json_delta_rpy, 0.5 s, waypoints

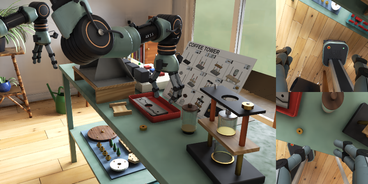R 438 -391 173, -1 0 -100, -3 -100 0, 50, tips 0 -34 146, 12 33 147, -12 33 147. L 390 239 193, 0 0 -100, 0 -100 0, 126, tips 0 75 145, 12 -74 147, -12 -74 147. Base. Camera -304 -889 525, 72 60 -36, 64 -77 0

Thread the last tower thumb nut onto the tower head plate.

{"right": {"position": {"x": 13.2, "y": 100.7, "z": -103.7}, "rotation": {"roll": -0.2, "pitch": -0.7, "yaw": 32.1}, "thumb": {"thumb_x": 0.0, "thumb_y": 0.6, "thumb_z": -0.1}, "index": {"index_x": 0.0, "index_y": -0.2, "index_z": 0.1}, "middle": {"middle_x": 0.0, "middle_y": -0.3, "middle_z": 0.0}}, "left": {"position": {"x": -0.1, "y": 0.2, "z": 0.0}, "rotation": {"roll": -0.1, "pitch": 0.0, "yaw": 0.0}}}
